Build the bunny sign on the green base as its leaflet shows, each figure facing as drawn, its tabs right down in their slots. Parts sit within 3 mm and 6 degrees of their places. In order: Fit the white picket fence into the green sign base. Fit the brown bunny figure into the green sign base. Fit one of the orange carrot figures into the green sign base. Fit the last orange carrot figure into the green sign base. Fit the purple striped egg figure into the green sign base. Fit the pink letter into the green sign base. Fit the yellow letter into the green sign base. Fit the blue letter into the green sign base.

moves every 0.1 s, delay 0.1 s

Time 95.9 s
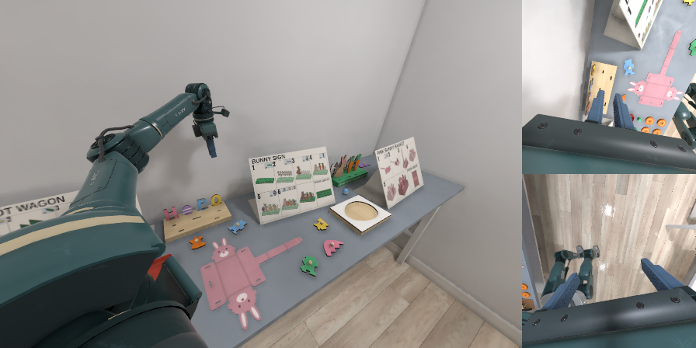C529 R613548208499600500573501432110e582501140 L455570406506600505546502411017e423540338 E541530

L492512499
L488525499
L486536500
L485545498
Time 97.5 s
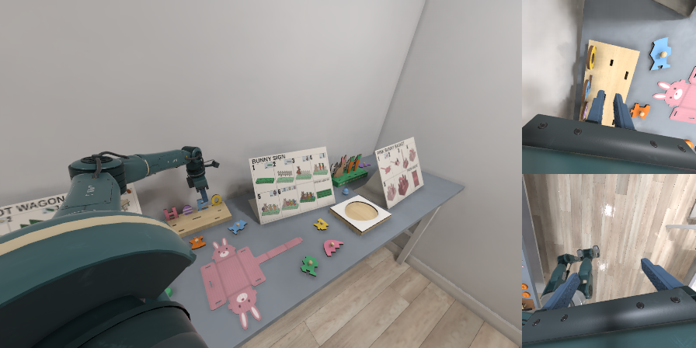C529 R613548208499600500573501432110e582501140 L440621404506600505546502411017e413550331 E541530

hold
hold
B501497503
B502493507
B502492508
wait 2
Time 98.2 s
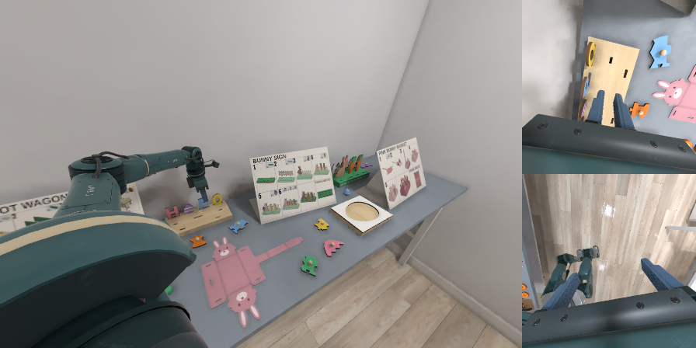C529 R612548208499600500573501432110e582501140 L440621404506600505546502411017e413550331 E541530

hold
hold
hold
hold
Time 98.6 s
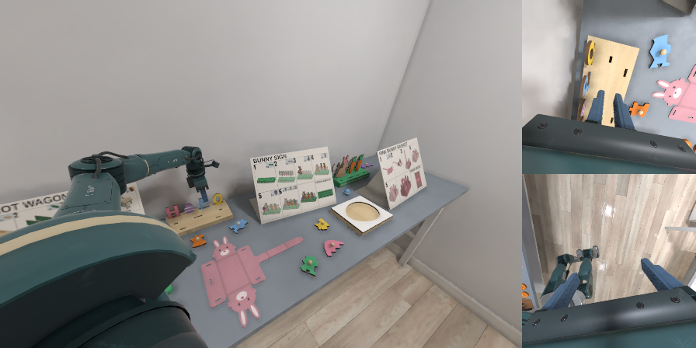C529 R613547208499600500573500432110e582501140 L440621404506600505546502411017e413550331 E541530

hold
L496494500
L490487501
L477484501
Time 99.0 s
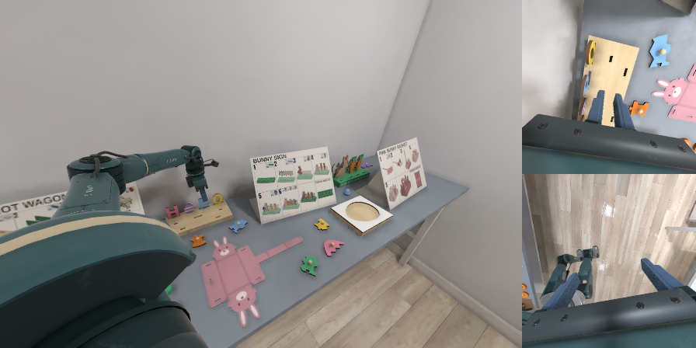C529 R613548208499600500573501432110e582501140 L438620404506600505546502411017e413549331 E541530

L466487502
L458493503
L458500503
L465507502
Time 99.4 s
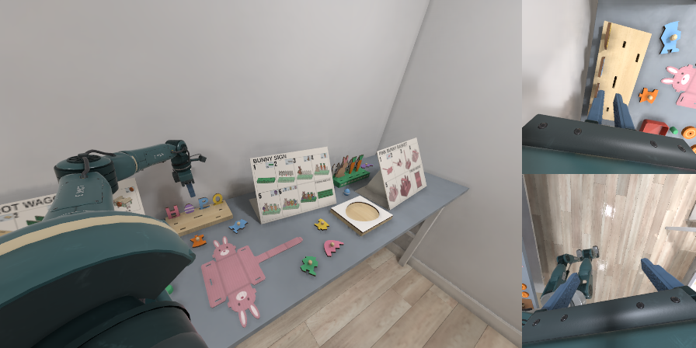C529 R613548208499600500573501432110e582501140 L424615405507600505546502411017e410548329 E541530

L476512501
L488513500
L496510500
L500505500
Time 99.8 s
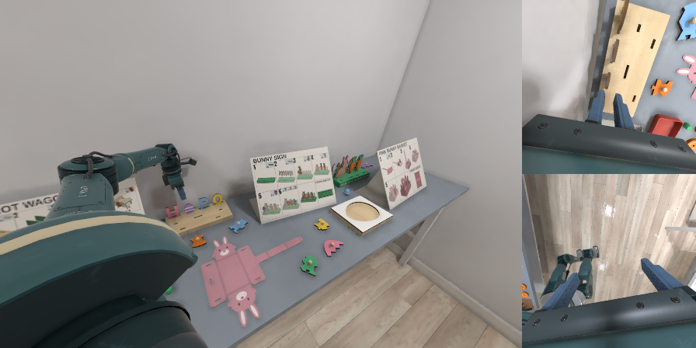C529 R613548208499600500573501432110e582501140 L415620405507600505546502411017e410549329 E541530

L501502500
hold
hold
hold
L499508501
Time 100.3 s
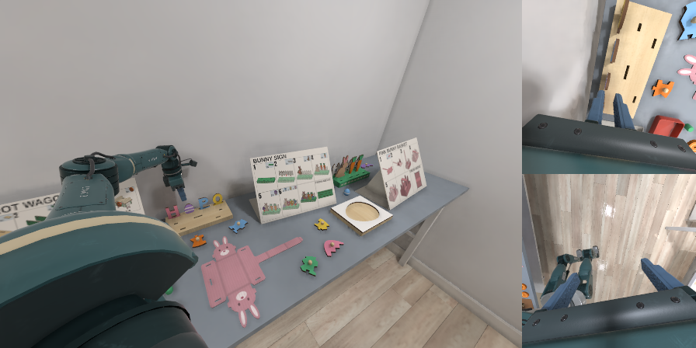C529 R613548208499600500573501432110e582501140 L416621405506600505546502411017e410549329 E541530

L499517502
L500526503
L500529504500499499500
L500526503
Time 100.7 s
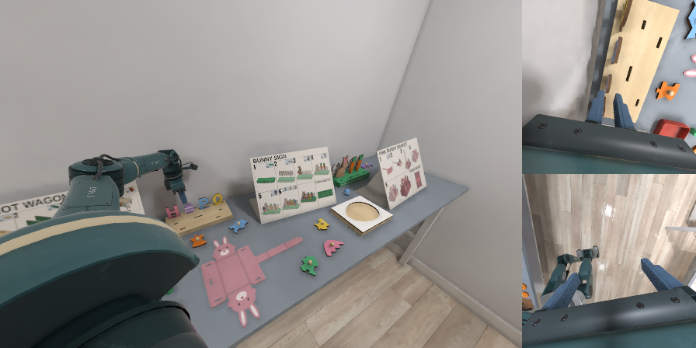C529 R613548208499600500573501432110e582501140 L415627406506600505546502411017e413551331 E541530

L500520501500500500500
L501513500
L501509499
hold
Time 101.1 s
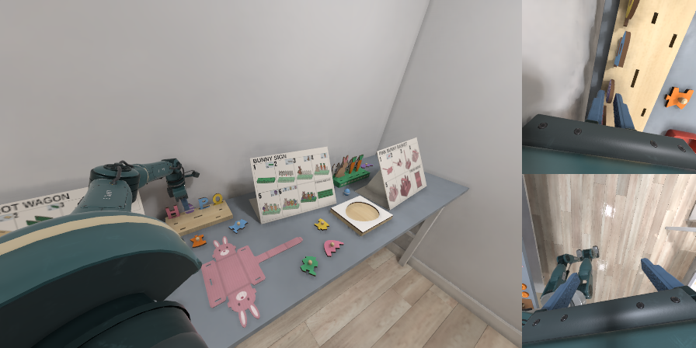C529 R613548208499600500573501432110e582501140 L416636406507600505547501411017e417556333 E541530

hold
hold
L500500500500500500482
hold
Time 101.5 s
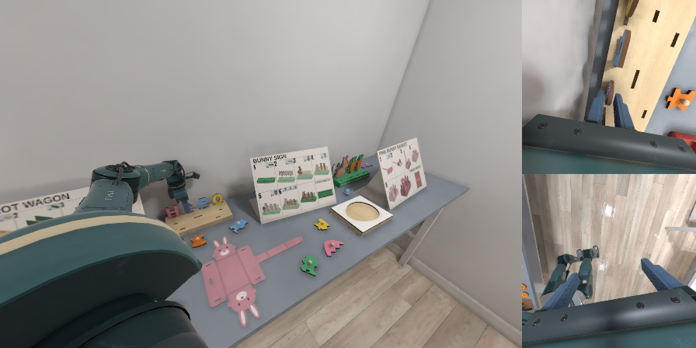C529 R613548208499600500573501432110e582501140 L416637406507600505547501411017e417556333 E541530

hold
hold
hold
hold
L500491500
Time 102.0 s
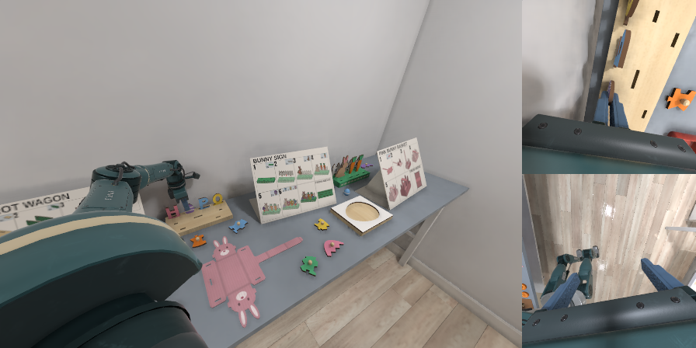C529 R613548208499600500573501432110e582501140 L416637406507600505547501411005e417556333 E541530

L501481500
L504468500
L509460500
L514453501
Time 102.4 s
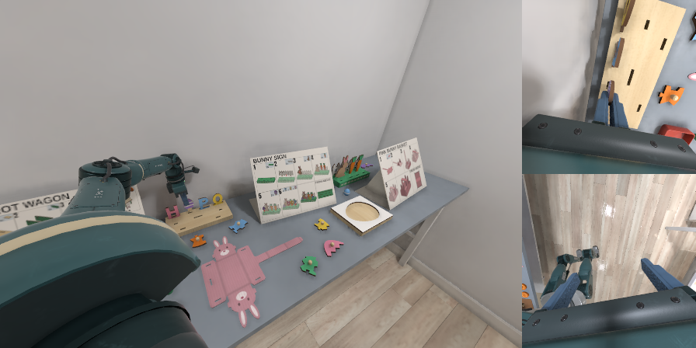C529 R613548208499600500573501432110e582501140 L417627406507600505546502411005e414553332 E541530

L519451501
L524453500
L528456500
L534459502
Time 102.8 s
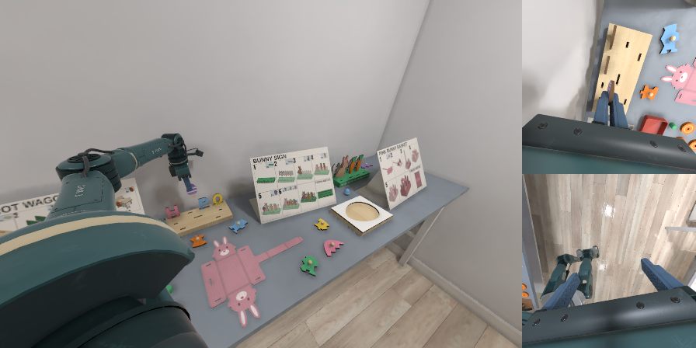C529 R613548208499600500573500432110e582501140 L425608406507600505547502411005e411548329 E541530

L539460504
L541462504
L542463503
Re500500500 L543466502e520491513
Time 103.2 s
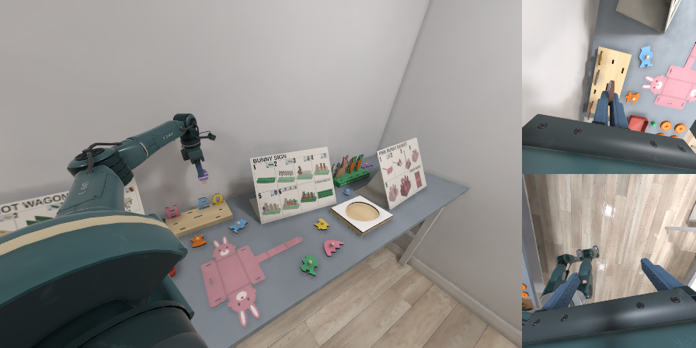C529 R613548208499600500573500432110e582501140 L441591408507600505547501412005e415546333 E541530

L544468501
L545470502
L547473504
L548474503
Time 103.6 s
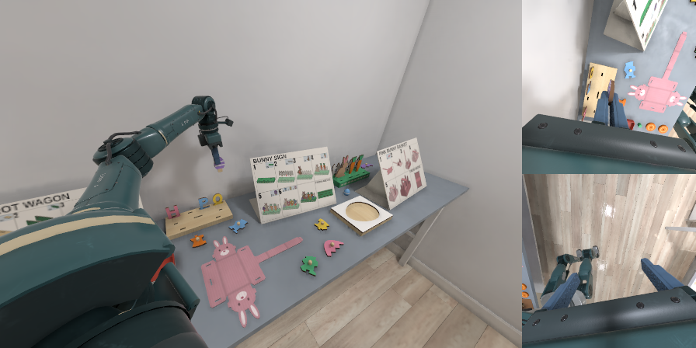C529 R613548208500600500573500432110e582501140 L460577408507600505547501412005e425542338 E541530

L548475502
L547477502
L545482503
L540489503
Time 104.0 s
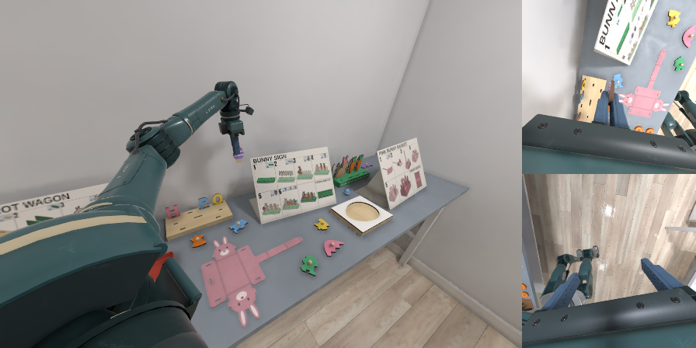C529 R613548208500600500573500432110e582501140 L480567409507600505547501412005e439538344 E541530

L532495503
L520503502
L509508501
L502507501
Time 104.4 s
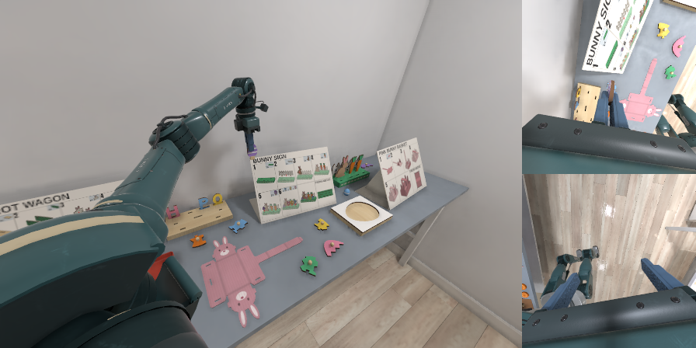C529 R613548208499600500573501432110e582501140 L491566410507600505547501412005e451535346 E541530

L500503501
hold
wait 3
L499500500
hold
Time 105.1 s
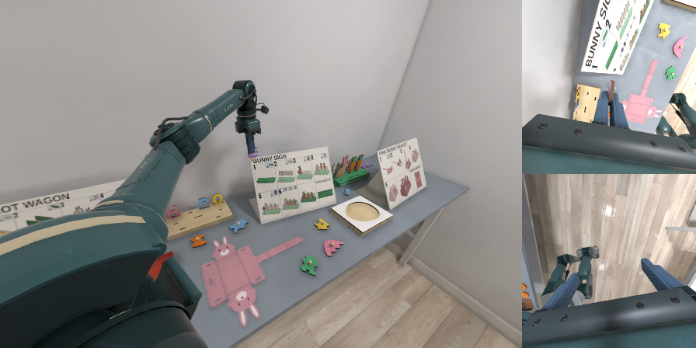C529 R613548208499600500573501432110e582501140 L492568410507600505547501411005e451536346 E541530

hold
hold
B502499500
B506497500
L500500500 B513494500
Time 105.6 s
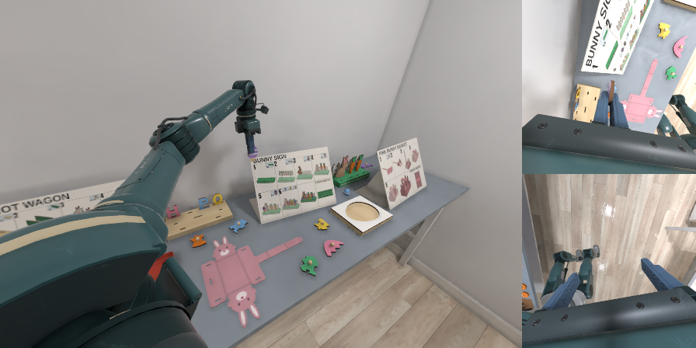C529 R613548208500600500573501432110e582501140 L491568411507600505546501411005e451536346 E541530

B521491500
B529488500
B536485500
B542482500
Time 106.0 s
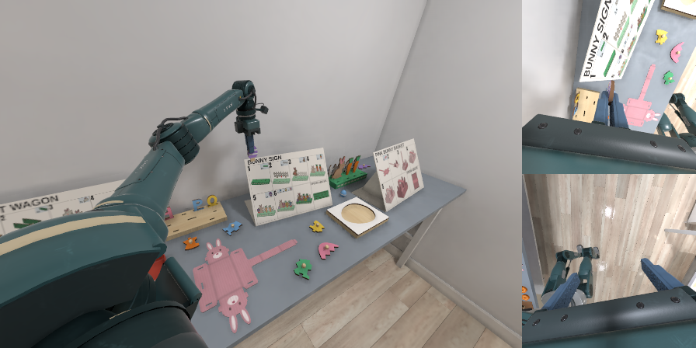C529 R613547208500600500573500432110e582501140 L491568411507600505547501411005e451536346 E541530

B547480500
B552478500
B557476500
B561474500
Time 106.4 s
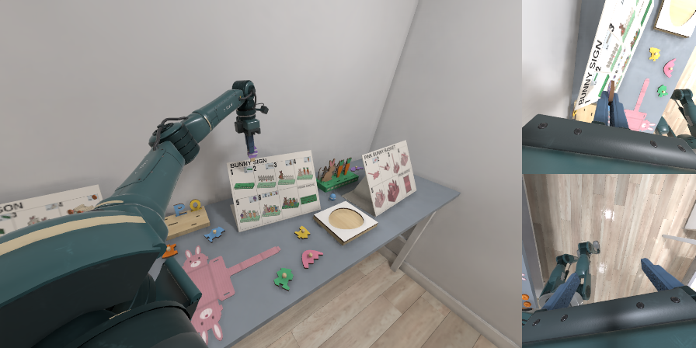C529 R613548208500600500573500432110e582501140 L491568410507600505546501411005e451536346 E541530

B563472499
B565471499
B567471500
B568471500
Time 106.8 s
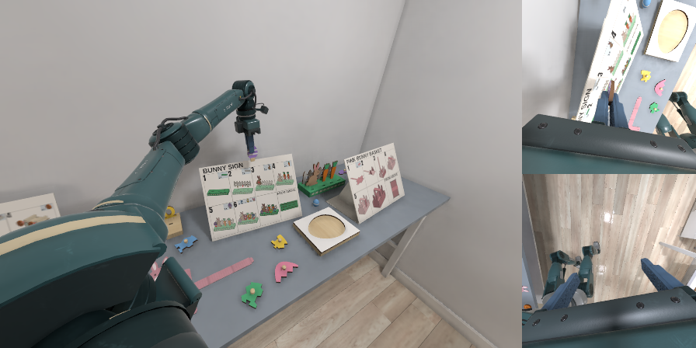C529 R613548208500600500573501432110e582501140 L491568410507600505546501411005e451536346 E541530

B568471500
B567471500
B566472500
B563473500
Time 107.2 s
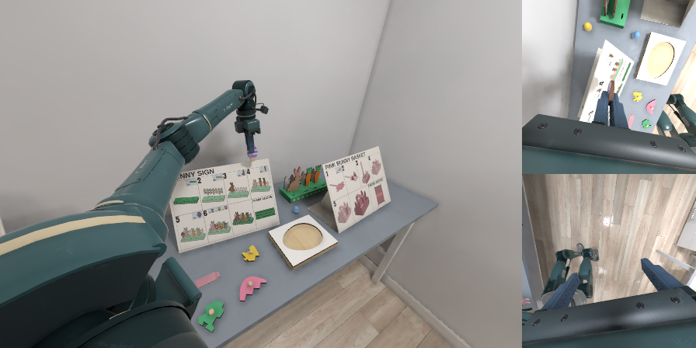C529 R613548208499600500573501432110e582501140 L491568410507600505547501411005e451536346 E541530

L500500500 B559475500
B555476500
B551478500
B545481500
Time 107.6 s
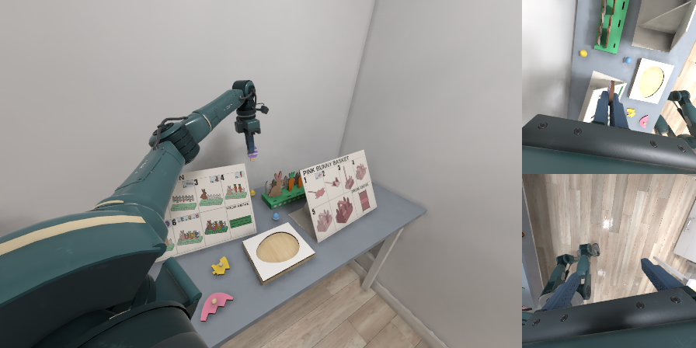C529 R613548208499600500573501432110e582501140 L491568410507600505546501411005e451536346 E541530

B539483500
B533486499
B526489500
B519492500
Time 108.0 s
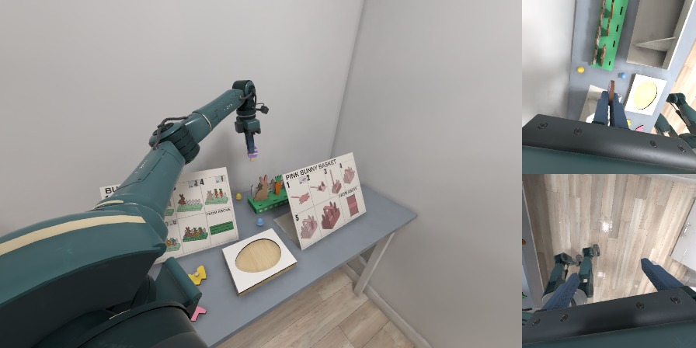C529 R613548208499600500573501432110e582501140 L491568410507600505547501411005e451536346 E541530

B512495500
hold
hold
hold
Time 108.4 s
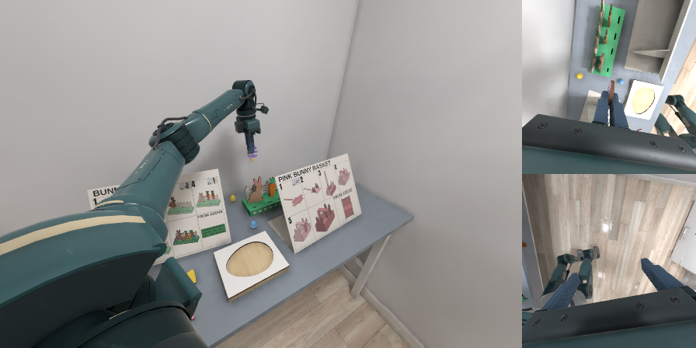C529 R612548208499600500573501432110e582501140 L491568410507600505546501411005e450536346 E541530

hold
hold
hold
hold
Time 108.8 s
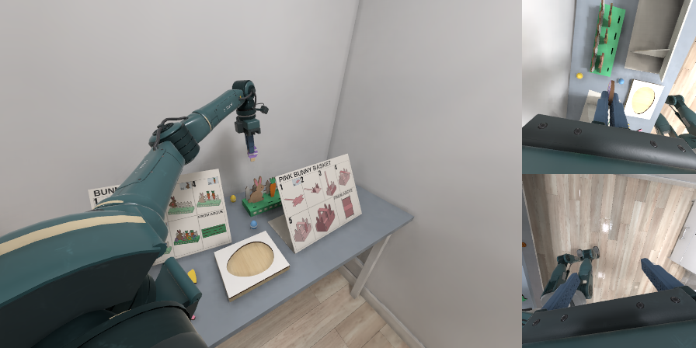C529 R613548208499600500573501432110e582501140 L491568410507600505547501411005e451536346 E541530

L500501500
L501508501
L501518502
L500533502
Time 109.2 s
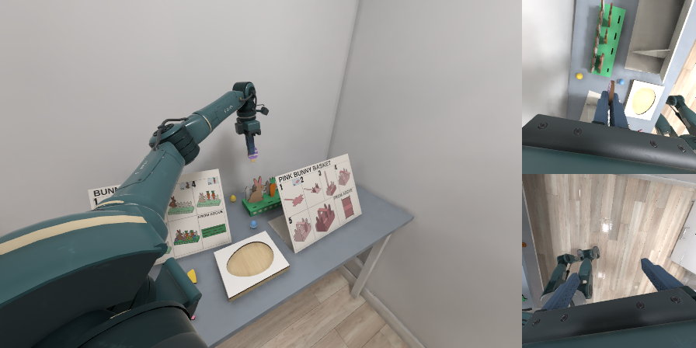C529 R613548208499600500573501432110e582501140 L491570411507600505546501411005e451537346 E541530

L499546502
L501554501
L502556500
L503557499
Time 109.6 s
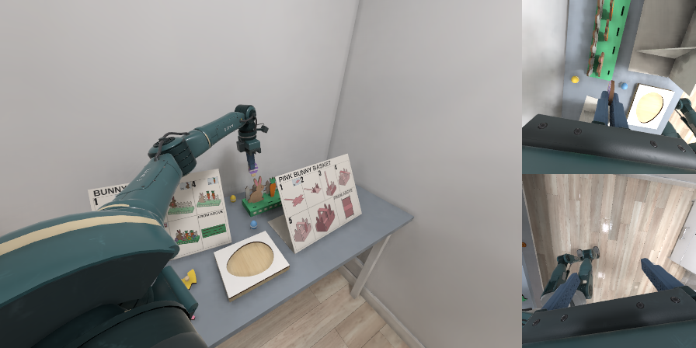C529 R613548208499600500573501432110e582501140 L492589411507600505546501411005e448544346 E541530

L502557499
L501554498
L500550498
L500541499
